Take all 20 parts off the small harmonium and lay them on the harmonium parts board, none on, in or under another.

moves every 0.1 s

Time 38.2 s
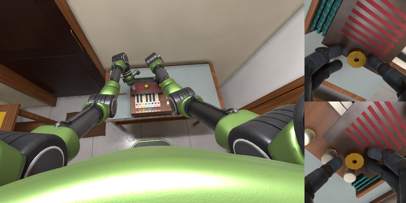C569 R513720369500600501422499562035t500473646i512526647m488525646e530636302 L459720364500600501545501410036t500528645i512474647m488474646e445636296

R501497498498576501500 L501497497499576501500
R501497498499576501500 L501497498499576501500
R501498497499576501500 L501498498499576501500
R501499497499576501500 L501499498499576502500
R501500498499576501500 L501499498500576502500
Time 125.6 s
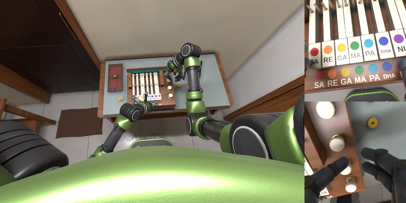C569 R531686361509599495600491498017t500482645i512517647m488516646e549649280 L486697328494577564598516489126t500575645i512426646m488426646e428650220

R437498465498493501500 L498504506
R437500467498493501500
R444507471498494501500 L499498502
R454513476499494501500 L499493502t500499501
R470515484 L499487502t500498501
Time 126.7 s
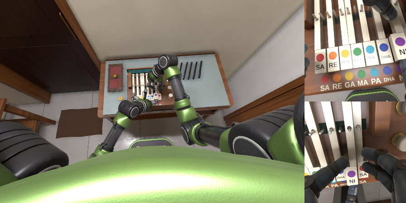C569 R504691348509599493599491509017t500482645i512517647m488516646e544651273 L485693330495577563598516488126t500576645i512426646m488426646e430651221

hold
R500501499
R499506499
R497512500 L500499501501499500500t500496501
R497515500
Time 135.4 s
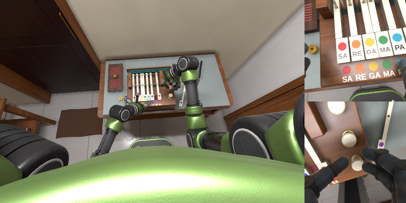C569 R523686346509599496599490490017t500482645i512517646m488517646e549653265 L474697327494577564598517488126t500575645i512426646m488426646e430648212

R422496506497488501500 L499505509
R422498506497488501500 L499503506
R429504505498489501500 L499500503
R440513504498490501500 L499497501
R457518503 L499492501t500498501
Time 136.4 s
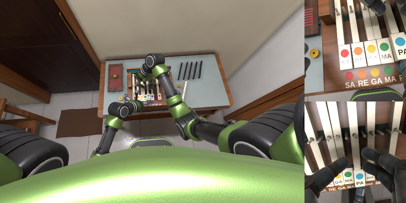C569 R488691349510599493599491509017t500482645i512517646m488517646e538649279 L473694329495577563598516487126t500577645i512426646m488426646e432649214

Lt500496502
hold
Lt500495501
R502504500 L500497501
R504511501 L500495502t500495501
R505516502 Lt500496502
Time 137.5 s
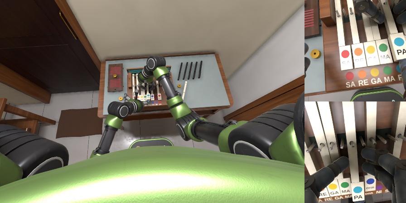C569 R490697350510599493599491509017t500483645i512517646m488517646e539649278 L473693329495577563598517487126t500575646i512426646m488426646e432649214

R500502500t500498501
hold
Ri500501501
Rt500497501 L499499502
hold
Rt500498501i500496501m500496501
R499502500
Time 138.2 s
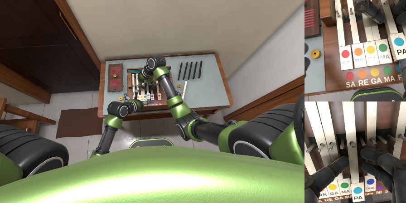C569 R490697350510599493599491509016t500483645i512516646m488516646e539649278 L473693330495577563598516487126t500575646i512426646m488426646e432649215

Ri500495500m500495500
R498502499t500499500i500499499m500499499
Rt500506498i500495498m500495498
Rt500515493i500488494m500488494
Rt500524488i500480491m500481491
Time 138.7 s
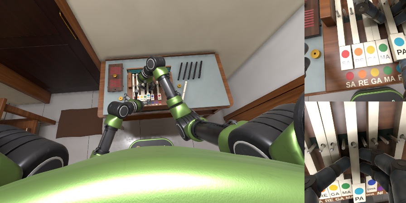C569 R489698350510599493599491509007t500487644i512512646m488511646e539649278 L473693329495577563598516487126t500575646i512426646m488426646e432649214

Rt500523487i500479490m500480490
R501500499503500500500 L500499499
R502500498508500501500t500522488 L501498496
R502498497510500501500 L497497491
R502494497510500501500 L488495487
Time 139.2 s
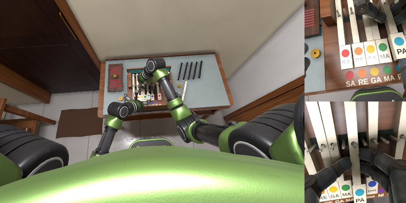C569 R489698350509600497599491509006t500488643i512511646m488511645e540650275 L473693329495577564598516487126t500574646i512426646m488426646e432649213

R502486497508500501500 L477497485
R501477498 L468503486t500502499
R500473499501500500500 L469508491
R499474500498500500500 L478510498t500503499
R500480500 L488508502
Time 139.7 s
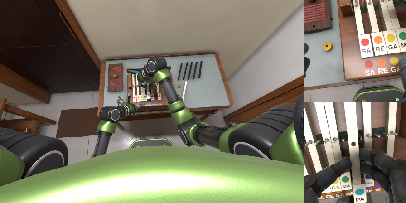C569 R489690350508600504599491508006t500488643i512511646m488511645e541651273 L463694325495577564598516488126t500574646i512426646m488426646e436646206

R500488500
L499502501
hold
hold
hold
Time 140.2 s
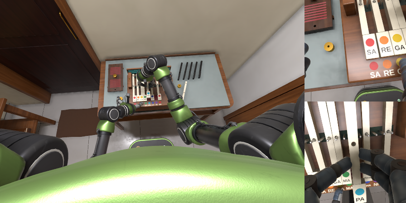C569 R489688349509600503599491508006t500488643i512511646m488511645e540650274 L462695325495577564598516488126t500575646i512426646m488426646e437646206

R501499499
R508498499499501500500t500520491i500481491m500482492
R520497498499503500500t500518491i500482491m500483492
R537494498499506500500t500517492i500483492m500484493
R554492497500509500500t500517492
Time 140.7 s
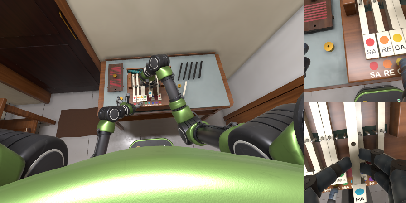C569 R494687349509600502599491506006t500488643i512511646m488511645e542651273 L462695325495577564598516488126t500575646i512426646m488426646e437646206

R567492497500511500500t500516493i500484493m500485494
R574496498500511500500
R577499498499511499500
R578501498499511499500
R578501497500510499500
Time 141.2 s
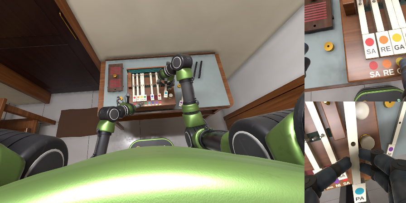C569 R521685349508600500599492491006t500487643i512511646m488511646e549653266 L462695325495577564598516488126t500575646i512426646m488426646e436646206

R577502495500510499500
R575506495500510499500
R574513495499510499500
R566526496499508499500
R555542496500506499500
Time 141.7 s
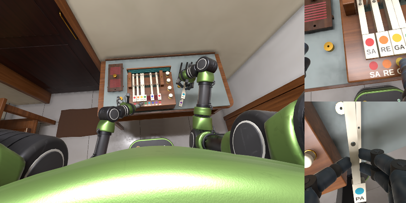C569 R550689348508600498597492478006t500487643i512511646m488511646e553653262 L462695325495577564598516488126t500575646i512426646m488426646e436646206

R541556497t500515493i500485493m500486493
R528564499
R518565500500501499500
R510561500
R505549500
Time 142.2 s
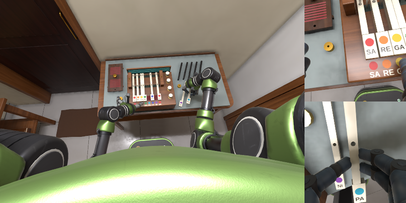C569 R561710348508600498597491475006t500487643i512511646m488511645e554653261 L462695325495577564598516488126t500575646i512426646m488426646e436646206

R501534499
R500519498
hold
hold
hold
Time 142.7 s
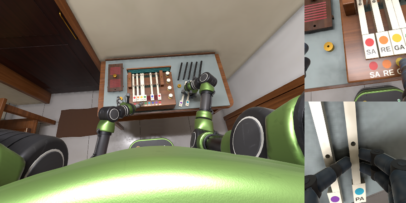C569 R562721348509600498596491475006t500487643i512511646m488511645e554653261 L462695325495577564598516488126t500575646i512426646m488426646e436646206

hold
Rt500511495i500489495m500489495
Rt500504499i500496499m500496499
Rt500499500i500501500m500501500
Rt500498500i500502500m500502500
Rt500498500i500503500m500503500
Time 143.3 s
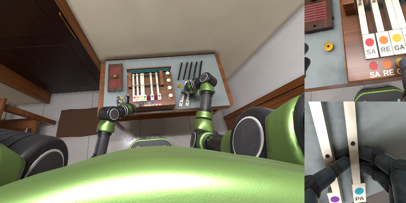C569 R562721348509600498596491475010t500485644i512513646m488512646e554653261 L462695325495577564598516488126t500575646i512426646m488426646e436646206

hold
Rt500499500
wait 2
R499499500
R499497500
R499492499
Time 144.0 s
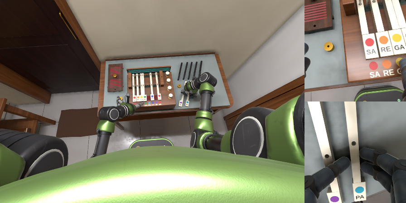C569 R562721348509600498596491475013t500484644i512515646m488514646e554653261 L462695325495577564598516488126t500575646i512426646m488426646e436646206

R499484499i500501500m500501500
R498469499t500499501i500503500m500503500
R495453499500499500500t500498501
R487439499500498500500t500498501m500503500
R477432498499497500500t500498501
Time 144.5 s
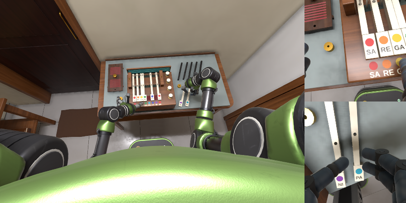C569 R560709348509600498597491476018t500482645i512517646m488517646e553653260 L462695325495577564598516488126t500575646i512426646m488426646e436646206

R464435497499496500500i500501501
R453443496498495500500
R441459497498493501500i500501500
R433474498498492501500
R426486499498491501500
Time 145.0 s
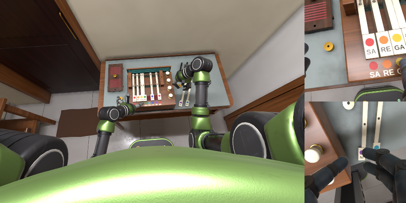C569 R540688347509600497598490484020t500481645i512518646m488518646e552653262 L462695325495577564598516489126t500575646i512426646m488426646e436646206

R422493499498491501500 L500500500
R421497498497491501500 L500506501
R421499497497491501500 L501511504
R421499496497491501500 L500511507
R421499495498491501500 L500508509
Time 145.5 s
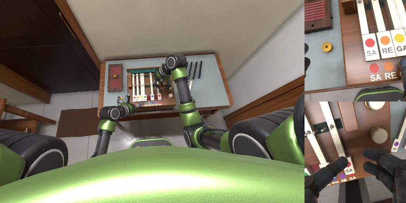C569 R510687347510599494599490497020t500481645i512519646m488518646e547652269 L462697327495577564598516488126t500576645i512426646m488426646e437647207

R420499496498491501500 L500504507
R421501497498491502500 L500503505
R429508498498492502500 L500499503
R442514499499494502500 L500495502
R463515499499496501500 L500489502t500497501
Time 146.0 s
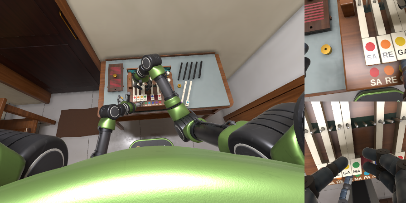C569 R482689346510599493599491508020t500481645i512519646m488518646e538649277 L463697328496577563598515488126t500577645i512426646m488426646e438648209

R482512500 L500485501
R494507500 L500486501t500496501
hold
hold
Lt500497501
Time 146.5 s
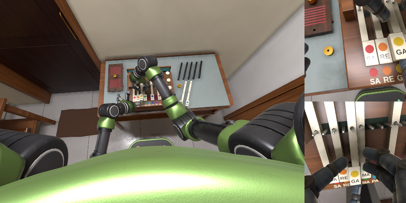C569 R479692346510599493599491509020t500481645i512519646m488518646e535649279 L463694328495577563598516487126t500575645i512426646m488426646e437648210

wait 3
L500498501
hold
R502500499
Lt500498502
hold
R501499500 Lt500497502
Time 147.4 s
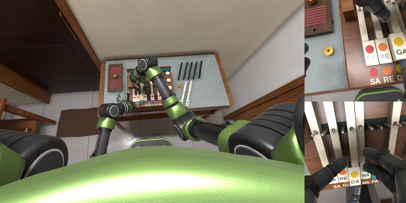C569 R480692346509599493599491509020t500481645i512519646m488518646e536649278 L463694328495577563598516487126t500576645i512426646m488426646e437648210

hold
hold
hold
R500504499 L500497502
R501509499 L500495502t500496501
R501512499
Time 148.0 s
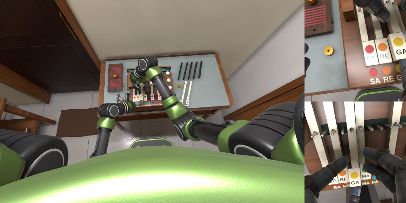C569 R480693346509599493599491509020t500481645i512519646m488518646e536649278 L463694328495577563598516487126t500575646i512426646m488426646e437648210

R502512499
R502509499
R501506499 Lt500497501
hold
hold
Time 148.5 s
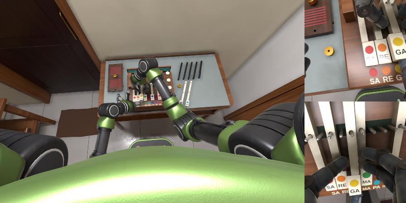C569 R480696346509599493599491509020t500481645i512519646m488518646e536649278 L463693328495577563598516487126t500575646i512426646m488426646e437648210

hold
Lt500498501
hold
Rt500499500
Rt500504500i500496500m500497500
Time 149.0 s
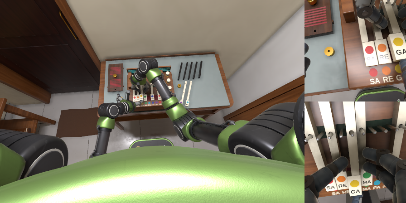C569 R480696346509599493599491509020t500481645i512519646m488518646e536649278 L463693328495577563598516487126t500575645i512426646m488426646e437648210

Rt500505500m500496500
Ri500495500
Rt500505500i500495500m500496500 Lt500497501
Rt500499500i500495500m500496500
Rt500499500i500496500
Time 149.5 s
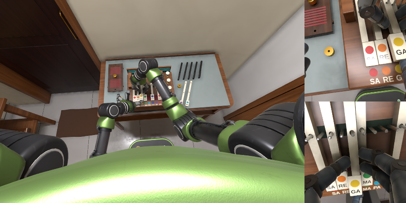C569 R480696346509599493599491509010t500485646i512513647m488513646e536649278 L463693328495577563598516487126t500575645i512426646m488426646e438648210

Rt500502499i500499500m500501500
Rt500514495i500493497m500494498
R501501499501500500500t500524488i500485492m500485493 L500498501
R501501498505500501500t500529483i500479489m500480490 L500498497t500497502
R502501497510500501500t500527484 L499497493t500496502
R502497496511500501500i500479490 L496496489
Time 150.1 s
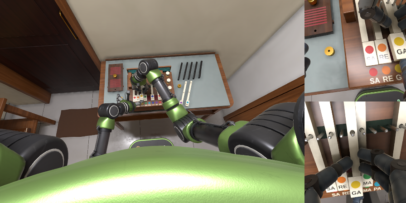C569 R480697346509600497599491509006t500488644i512511646m488511645e537650276 L463693328495577564598516488126t500575646i512426646m488426646e437647209

R501491496510500501500t500525486 L492496486
R501482497 L487501487t500501500
R500475499502500500500 L484506490t500502499
R501473500499500500500 L487509496t500503499
R500475501498500500500 L492508502
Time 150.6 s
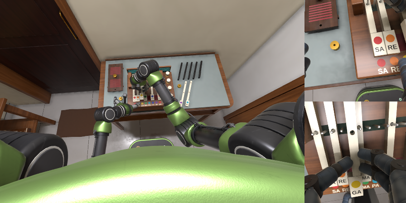C569 R480692345508600505599491508006t500488644i512511646m488511645e538651273 L459693324495577564598516488126t500574646i512426646m488426646e440646204

R500482501498500500500 L497505503
hold
L500501500
hold
R501499498
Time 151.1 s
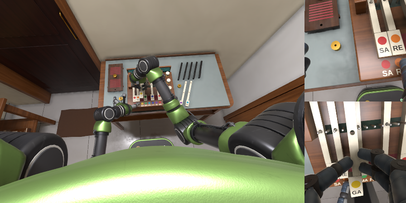C569 R480686345508600503599492508006t500488644i512511646m488511645e537650274 L457695325495577564598516488126t500576646i512426646m488426646e441646205

hold
R503500499t500524488
R515499499500502500500t500522489i500480491m500482492
R530498499500504500500t500521489i500481491m500483492
R548497499500507500500t500520490i500482492m500484493
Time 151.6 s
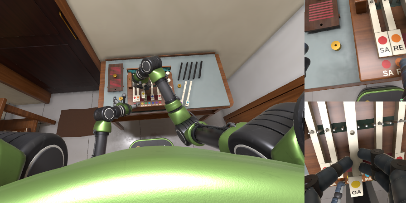C569 R485686345508600502599492506006t500488644i512511646m488511645e539650273 L457695325495577564598516488126t500576646i512426646m488426646e441646205

R561495500500509500500i500483492
R571496499499510500500t500519491m500485493
R576496499499510500500
R579498499499510499500
R580499499500510499500
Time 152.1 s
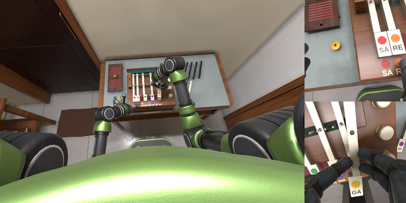C569 R512685346508600500599492493006t500488644i512511646m488511645e547653266 L457695325495577564598516488126t500576646i512426646m488426646e440646205

R580500499500510499500
R578501499500510499500
R576502498500509499500t500518492i500484493
R574505497499509499500
R573513496499508499500
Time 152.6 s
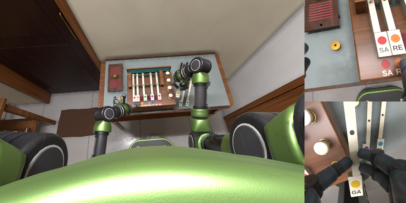C569 R542686346508600499598492481006t500488645i512511646m488511645e551653260 L457695325495577564598516488126t500576646i512426646m488426646e440646205

R571522496499507499500
R565535496500505499500
R558547495500504499500
R549558497
R541565499
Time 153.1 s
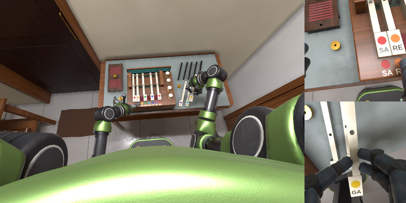C569 R565702345508600498596492474006t500488645i512511646m488511645e553654259 L457695325495577564598516488126t500576646i512426646m488426646e440646205

R529564501
R518559501
R508543501
R503527500
hold
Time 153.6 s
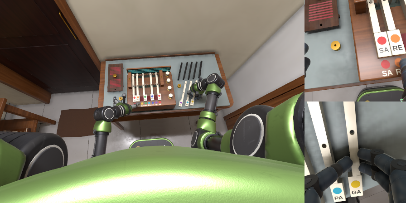C569 R571720345508600498596492474006t500488645i512511646m488511645e555653261 L457695325495577564598516488126t500576646i512426646m488426646e440646205

hold
R500501499
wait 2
Rt500509497i500492497m500492497
Rt500499500i500499500m500499500
Rt500499500i500501500m500501500
Rt500498500i500503500m500503500
Rt500498500
hold
Rt500498500
hold
Rt500498500
R499498499
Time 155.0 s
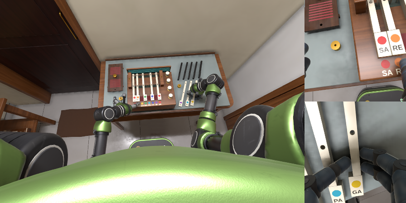C569 R571721345508600498596491474012t500485644i512515646m488515646e555653261 L457695325495577564598516488126t500576646i512426646m488426646e440646205

R499494499t500497501
R499487500t500498501
R497475500t500500501i500501500
R493459499500499500500i500502500m500501500
R484447499500498500500t500499500
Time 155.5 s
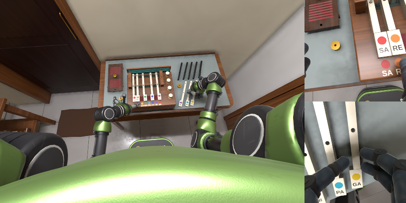C569 R570715346508600498596491474015t500483645i512515646m488515646e554653261 L457695325495577564598516488126t500576646i512426646m488426646e440646205

R471441499499497500500t500499500m500502501
R459441500499496500500
R449444501498495500500
R441451502498494500500
R433461502498493501500
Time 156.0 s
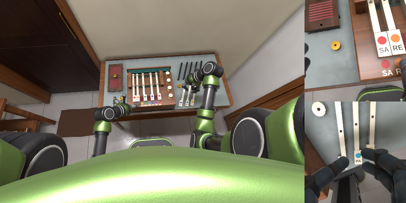C569 R555693346509600497597490480017t500482645i512517646m488517647e553653261 L457695325495577564598516489126t500576646i512426646m488426646e440646205

R427473501498493501500
R424483501498492501500
R423490501498492501500
R422494501498492501500
R422497502498492501500 L500503500
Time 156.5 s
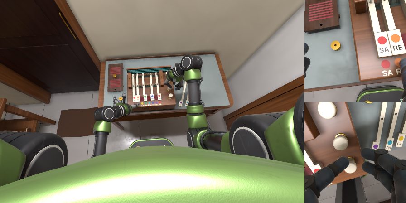C569 R530686347510599496599490489017t500482645i512517646m488517647e550653265 L457695325495577564598516489126t500576646i512426646m488426646e440646205

R423499503499492501500 L500509502
R423499503499492501500 L499512505
R421498503499492501500 L499510509
R419498502498492501500 L499506509
R418501502498492501500
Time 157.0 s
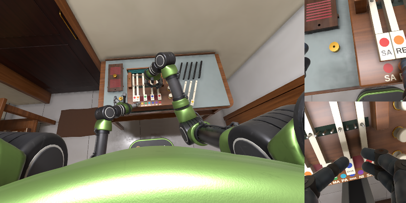C569 R497685348510599494599490501017t500482645i512517646m488517647e542650275 L457698327495577564598516488126t500577645i512426646m488426646e441647208

R425508501498493501500 L499501504t500497500
R436516500499494501500 L500497502t500496501
R454520500499496501500 L500492502
R474517500 L500487502t500495502
R489511500 L500486502t500495502
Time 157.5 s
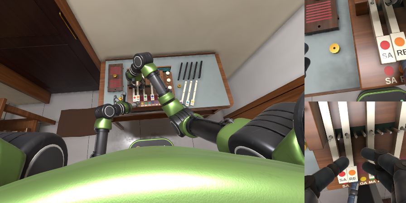C569 R474690348511599493599490509017t500482645i512517646m488517647e532647282 L457697328496577563598516488126t500577644i512426646m488426646e441647208

L500489501
hold
Lt500495502
Lt500495503
hold
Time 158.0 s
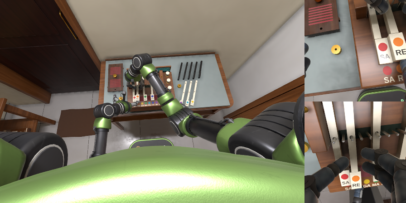C569 R473692348510599493599491509017t500482645i512517646m488517647e532646282 L457694328495577563598516487126t500576645i512426646m488426646e441647209

hold
R500507498 L500496502t500495502
R499513498 L500494502
R499516498500499500500 Lt500495502
R499515498 Lt500495502
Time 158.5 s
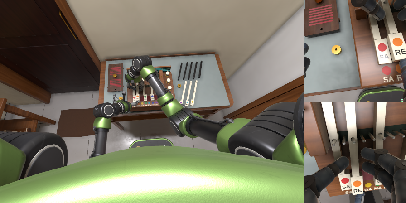C569 R472695348510599493599491509017t500482645i512517646m488517647e532647282 L457693328495577563598517487126t500575646i512426646m488426646e441647209

R500511498
R500508498
hold
Rt500497501
Lt500495502
Rt500495502
hold
Rt500494502
